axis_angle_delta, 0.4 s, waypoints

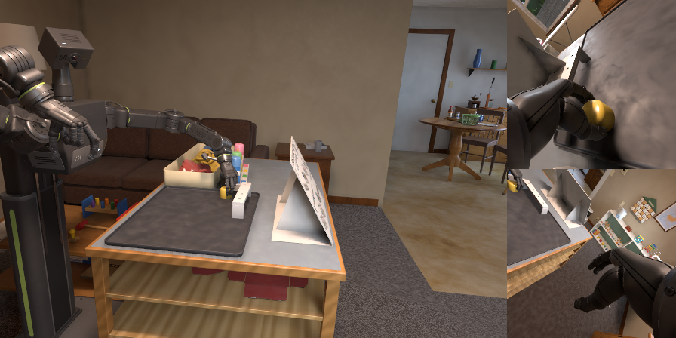R 384 -473 333, 0 0 -100, 96 29 0, 56, tips 13 5 105, 20 74 105, 5 74 105, -9 34 55, -18 33 50. L 591 201 33, 0 0 -100, -54 84 0, 44, tips 13 -9 105, 20 -66 106, 5 -66 106, -8 -33 55, -18 -33 50. Base. Camera 839 -1154 521, -10 96 -27, 99 11 4

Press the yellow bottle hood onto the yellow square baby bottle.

right position: 0.0 0.0 0.0; gripper: 5.6; thumb: 0.0 0.0 0.0; index: 0.0 0.0 0.0; ring: 0.0 0.0 0.0; little: 0.0 0.0 0.0
left position: 0.0 0.0 0.9; gripper: 2.7; thumb: 0.2 -2.6 -0.5; index: -0.1 1.0 -0.2; middle: 0.0 1.1 -0.4; ring: 0.0 0.0 -0.2; little: 0.0 0.0 -0.2
base: 0.0 0.0 0.0
